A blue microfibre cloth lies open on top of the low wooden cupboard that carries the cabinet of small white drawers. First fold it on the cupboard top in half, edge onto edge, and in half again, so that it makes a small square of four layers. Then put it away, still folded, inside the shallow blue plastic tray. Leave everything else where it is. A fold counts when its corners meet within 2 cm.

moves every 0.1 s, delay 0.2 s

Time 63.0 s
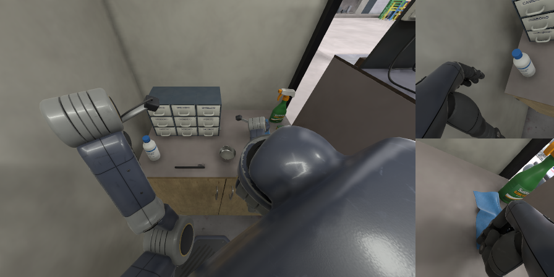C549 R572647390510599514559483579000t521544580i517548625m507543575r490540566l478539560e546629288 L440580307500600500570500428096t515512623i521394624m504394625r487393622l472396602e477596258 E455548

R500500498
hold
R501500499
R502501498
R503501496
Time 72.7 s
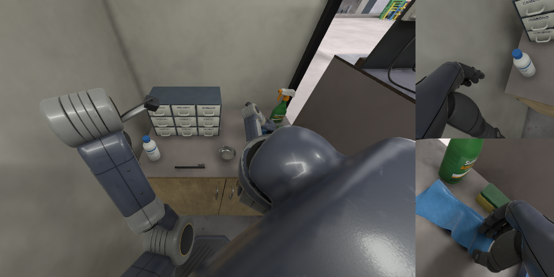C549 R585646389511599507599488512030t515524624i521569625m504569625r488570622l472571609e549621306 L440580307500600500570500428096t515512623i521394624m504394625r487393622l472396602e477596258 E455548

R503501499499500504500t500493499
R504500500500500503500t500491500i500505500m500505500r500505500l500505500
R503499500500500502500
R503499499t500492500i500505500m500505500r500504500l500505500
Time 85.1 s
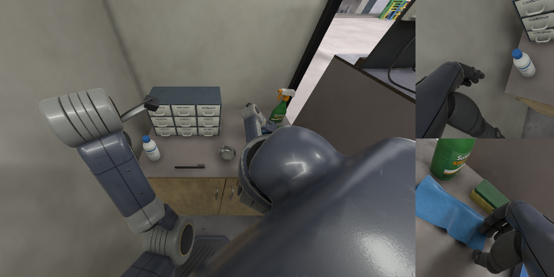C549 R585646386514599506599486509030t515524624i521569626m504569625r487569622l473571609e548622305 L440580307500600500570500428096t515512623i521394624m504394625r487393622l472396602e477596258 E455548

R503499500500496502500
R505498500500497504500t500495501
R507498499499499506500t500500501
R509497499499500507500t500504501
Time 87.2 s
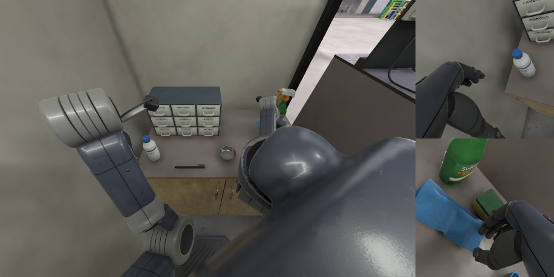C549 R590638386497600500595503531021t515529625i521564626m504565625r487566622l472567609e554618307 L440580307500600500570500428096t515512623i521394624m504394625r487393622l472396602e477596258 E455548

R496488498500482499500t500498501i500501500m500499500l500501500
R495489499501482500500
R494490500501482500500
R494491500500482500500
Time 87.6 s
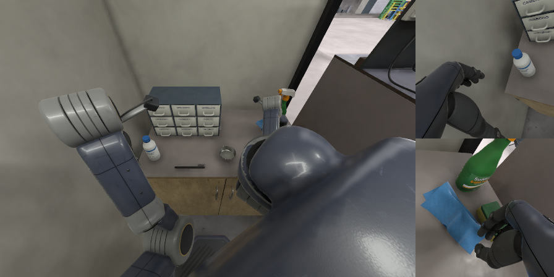C549 R588632386500600500581500558016t515532624i521563625m504564625r487563622l472566609e556620303 L440580307500600500570500428096t515512623i521394624m504394625r487393622l472396602e477596258 E455548

R495493500500483500500t500499500
R497496499500490500500
hold
hold
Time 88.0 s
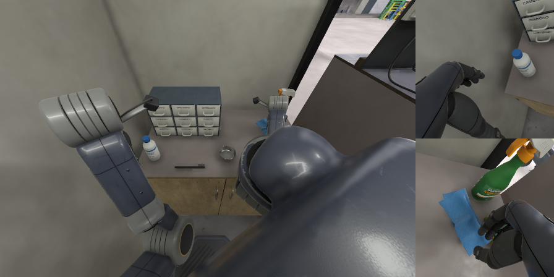C549 R586629387501600500566500575018t515531625i521563625m504564625r487563622l472566609e557620301 L440580307500600500570500428096t515512623i521394624m504394625r487393622l472396602e477596258 E455548

hold
R497501513500507503500
R494504528500515504500
R493506533501518504500
R494508532501518504500
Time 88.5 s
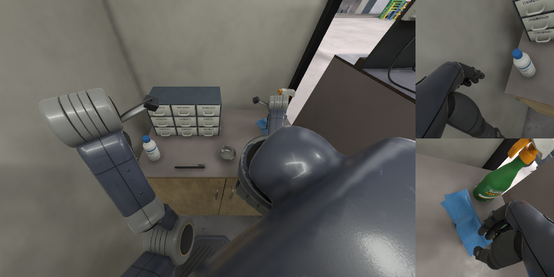C549 R585630389499600500569501573018t515530625i521563625m504564625r487563622l472566609e557619304 L440580307500600500570500428096t515512623i521394624m504394625r487393622l472396602e477596258 E455548

R496509529501517503500
R497511527501517502500e496480525
R499513524501517501500
R502515522501517500500
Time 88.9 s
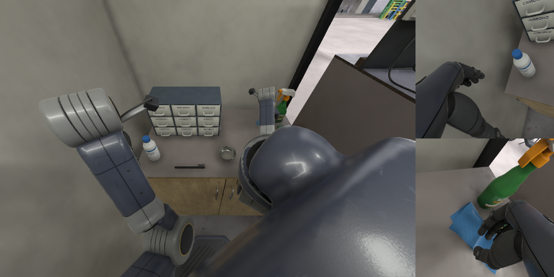C549 R583634404493600501586505552018t515530625i521563625m504564625r487563622l472566609e555611316 L440580307500600500570500428096t515512623i521394624m504394625r487393622l472396602e477596258 E455548

R502516516500513500500
R502515510500508499500
R502512504501504499500
R502509501
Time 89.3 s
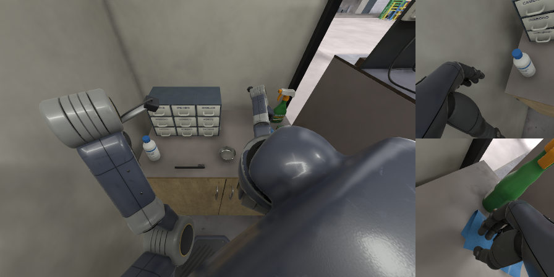C549 R583641414492600503595507530019t515530625i521563625m504564625r487563622l472566609e553603326 L440581307500600500570500428096t515512623i521394624m504394625r487393622l472396602e477597257 E455548

R504505500
R507500501
R508499501
R508498502
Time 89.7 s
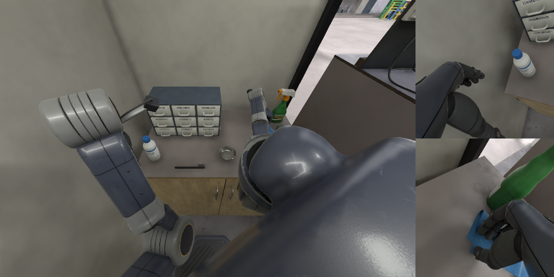C549 R585646416493600504596505526019t515530625i521563625m504564625r487563622l472566609e552601328 L440581307500600500570500428096t515512623i521394624m504394625r487393622l472396602e477597258 E455548

R508499501
R507499501
R504498500500500500500
hold
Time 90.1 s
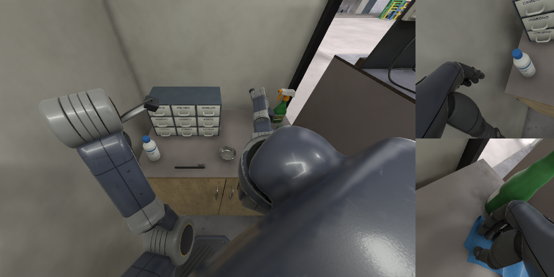C549 R588646417493600504596506526019t515530625i521563625m504564625r487563622l472566609e553599329 L440581307500600500570500428096t515512623i521394624m504394625r487393622l472396602e477597258 E455548

R500499498
hold
R500499499501501500500
R497496502504503498500
R494495505507506495500
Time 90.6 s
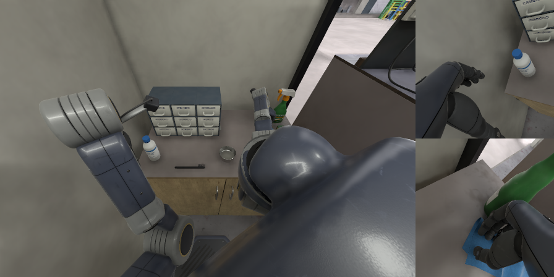C549 R589645417493600504596506526019t515530625i521563625m504564625r487563622l472566609e553598329 L440581307500600500570500428096t515512623i521394624m504394625r487393622l472396602e477597258 E455548

R493498505508508493500
R495501504508508492500
R497503502505504493500
R498504499502501495500
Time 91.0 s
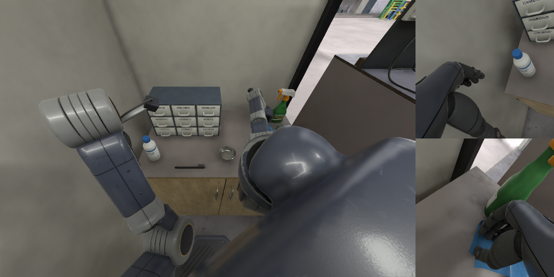C549 R587645420502599514598496517019t515530625i521563625m504564625r487563622l472566609e551600329 L440581307500600500570500428096t515512623i521394624m504394625r487393622l472396602e477597258 E455548

R500503498501500497500
R500501498501500498500
R500501498
Rt500497500i500502500m500502500r500503500l500502500
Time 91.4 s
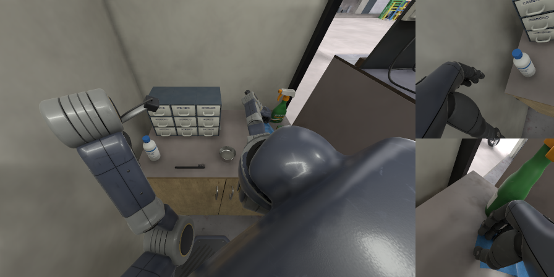C549 R587646421510598518598488514018t515530625i521563625m504564625r487563622l472566609e549602328 L440581307500600500570500428096t515512623i521394624m504394625r487393622l472396602e477597258 E455548

R499501498499498501500
R498501498499495502500t500494500i500504500m500504500r500504500l500504500
R498501498500494502500t500493500r500503500l500504500
R498500497500495502500t499491500i500504500m500504500r500504500l500504500
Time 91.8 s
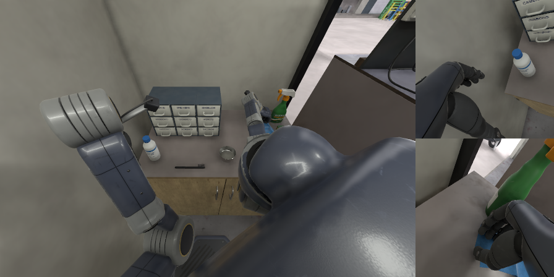C549 R587646421509598517598488517020t515530624i521565625m504565625r487566622l472568609e549602328 L440581307500600500570500428096t515512623i521394624m504394625r487393622l472396602e477597258 E455548

R497500497499496502500t499490500i500504500m500503500r500504500l500504500
R497500498499496501500t499490500i500504500m500504500r500504500l500504500
R497500498500496501500t500491500i500504500m500504500r500504500l500504500
R498500498500497501500t500490500i500505500m500505500r500505500l500505500
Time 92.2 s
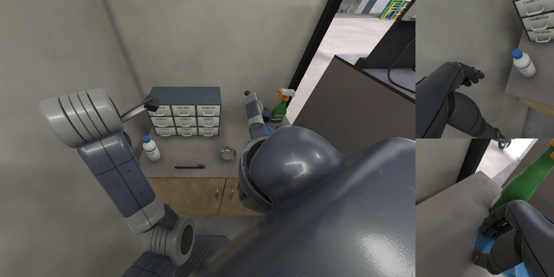C549 R585646421505598517597491525034t515521624i521571625m504570625r487571622l472573609e551604326 L440581307500600500570500428096t515512623i521394624m504394625r487393622l472396602e477597258 E455548

R498500498500498501500t500491501m500504500
R498500498500498501500i500503500m500503500
hold
R499501499500499501500t500498500
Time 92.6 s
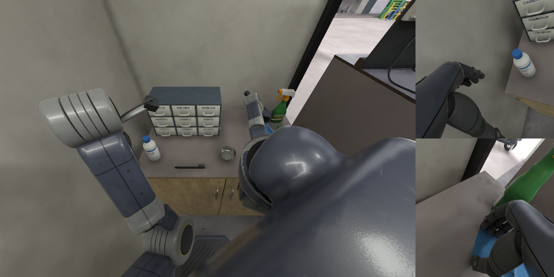C549 R584646421503598517596493528046t515514624i521575625m504575625r487576622l472578609e551605325 L440581307500600500570500428096t515512623i521394624m504394625r487393622l472396602e477597258 E455548

R500500499498500505500t500504500i500498500m500499500r500494500l500494500
R501498499497500508500t501510499i500496499m500497499
R502497499497500509500t501515498i500493499m500496499
R502497499498500508500t500501500i500502500m500501500r500505500l500505500
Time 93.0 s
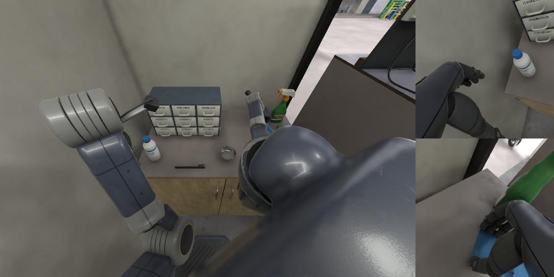C549 R584646421497599515596498529046t515515624i521575625m504576625r487573622l472575609e551604325 L440581307500600500570500428096t515512623i521394624m504394625r487393622l472396602e477597258 E455548

R501497499499500505500i500504501m500503501
hold
Rm500503501
hold
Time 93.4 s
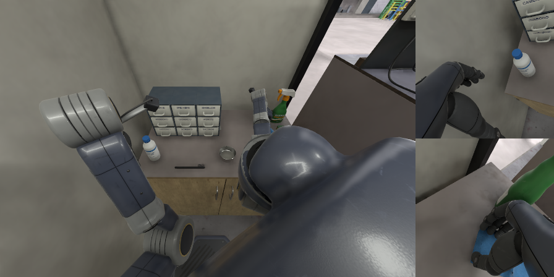C549 R584646421487598513595508529041t515519624i521575625m504575625r487575622l472578609e552601328 L440581307500600500570500428096t515512623i521394624m504394625r487393622l472396602e477597258 E455548

R500497499
R499492498499498499500
R499485498497495497500i500499500r500498500l501498500
R499481496496492496500t500505500i500497500m500498500r500494500l501494500
R500481494496489495500t500501500i500498500m500497500r500499500l500499500
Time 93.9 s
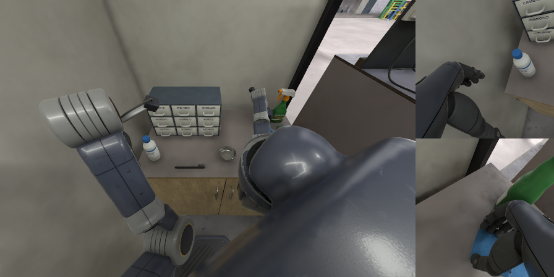C549 R584644421488599512595508530044t515518624i521576625m504577626r487576622l472578609e552601328 L440581307500600500570500428096t515512623i521394624m504394625r487393622l472396602e477597258 E455548

R500483491496486495500t500506499i500497499m500498499r500496500l500496500
R501484489497484495500t500499500i500501500m500499500r500502500l500502500
R501486489498483495500i500501500l500502500e511508488
R502488489498483496500
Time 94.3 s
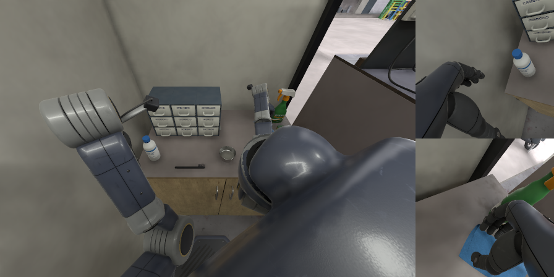C549 R584637418494600504589504545038t515521624i521573625m504575625r487573622l472575609e554601327 L440581307500600500570500428096t515512623i521394624m504394625r487393622l472396602e477596258 E455548

R502489489499483497500
R501491489500483499500
R502492490500483500500
R503493490500482500500
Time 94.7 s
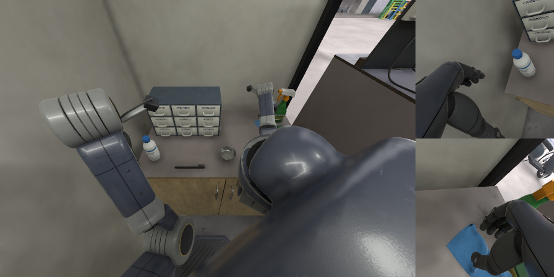C549 R585632414500600500575500566040t515520624i521574625m504575626r487574622l472577609e558605321 L440581307500600500570500428096t515512623i521394624m504394625r487393622l472396602e477596258 E455548

R503493490500482500500
R503493490500483500500
R503494491500483500500
R503495491500483500500
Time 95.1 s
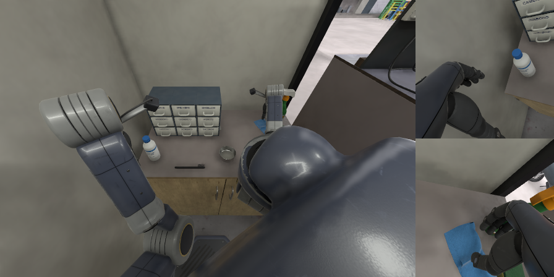C549 R586629410500600500554500584040t515520624i521574625m504575626r487575622l472577609e561608316 L440581307500600500570500428096t515512623i521394624m504394625r487393622l472396602e477596258 E455548

R503495491500482500500
R503495491500482500500
R504495491501483500500
R503496491501483501500
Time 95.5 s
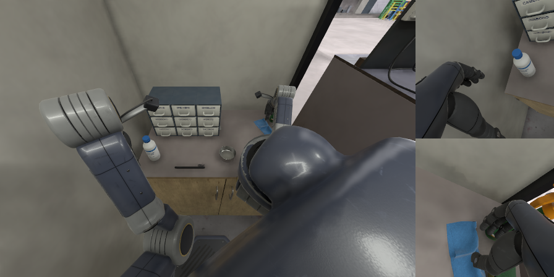C549 R588627406501600500526500597040t515520624i521574625m504575626r487575622l472577609e565608312 L440581307500600500570500428096t515512623i521394624m504394625r487393622l472396602e477596258 E455548

R503496492500482501500
R504497492500482500500e511492499
R504498492500483500500e511492499
R504498493500484500500
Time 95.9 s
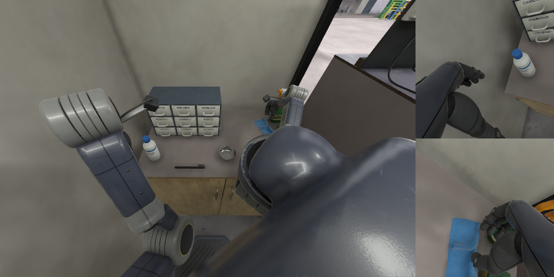C549 R589625403500600500499500600040t515520624i521574625m504575626r487575622l472577609e569607311 L440581307500600500570500428096t515512623i521394624m504394625r487393622l472396602e477596258 E455548

R502498495500490500500
hold
hold
R499517502500496499500
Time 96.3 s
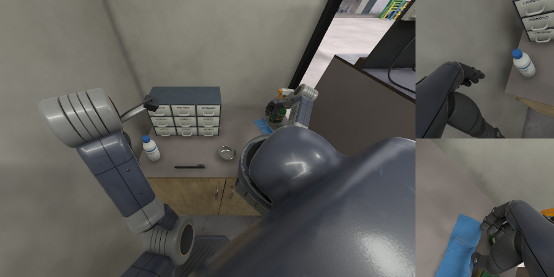C549 R590625401500600500480500598040t515520624i521574625m504575626r487575622l472577609e571605311 L440580307500600500570500428096t515512623i521394624m504394625r487393622l472396602e476596258 E455548

R499534505499491497500
R498536505499492497500
R499528504500495498500
R500522501
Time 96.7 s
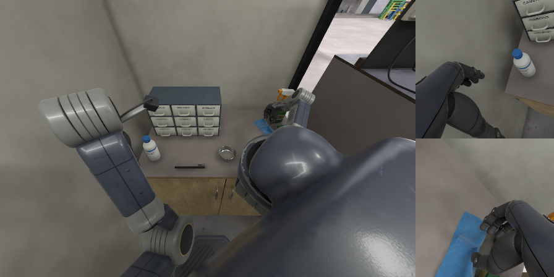C549 R590635403503600499472502596040t515520624i521574625m504575626r487575622l472577609e569605311 L440580307500600500570500428096t515512623i521394624m504394625r487393622l472396602e477596258 E455548

R500518499
R499513499
R499509499
R500505499
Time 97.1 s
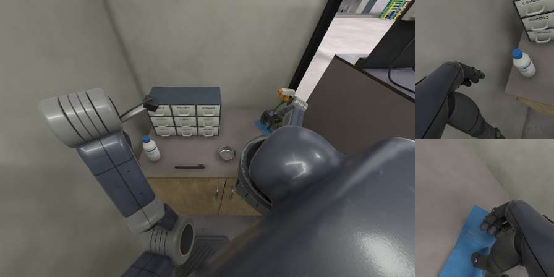C549 R590645404504600499469502595040t515520624i521574625m504575626r487575622l472577609e568607311 L440580307500600500570500428096t515512623i521394624m504394625r487393622l472396602e477596258 E455548

hold
hold
hold
R500500499
R500501499
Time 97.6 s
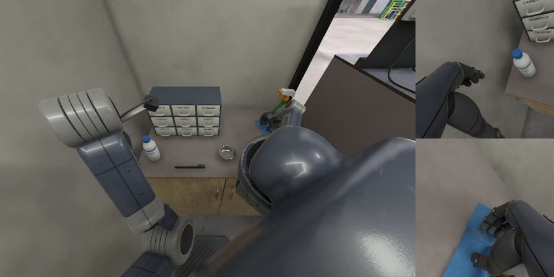C549 R590647404504600499470502595040t515520624i521574625m504575625r487575622l472577609e567607311 L440580307500600500570500428096t515512623i521394624m504394625r487393622l472396602e477596258 E455548

R500501498
R500502498
hold
Rt500504500i500497500m500495500r500495500l500496500
Ri500496500l500495500
Rt500504500i500496500m500495500r500494500l500495500
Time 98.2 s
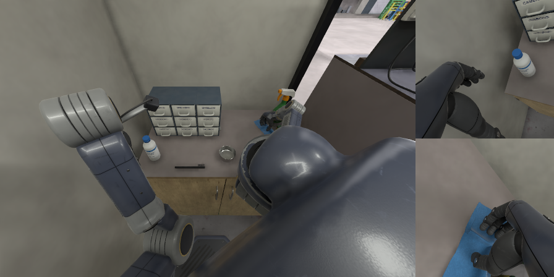C549 R590647404504600500469501595038t515520624i521573625m504574625r487574622l472576609e567607311 L440581307500600500570500428096t515512623i521394624m504394625r487393622l472396602e477596258 E455548

R500503498t500504500i500496500m500495500r500494500l500495500
Ri500496500m500495500r500494500l500495500
Rt500503500i500496500m500495500r500494500l500495500
Rt500504500i500496500m500495500r500494500l500495500
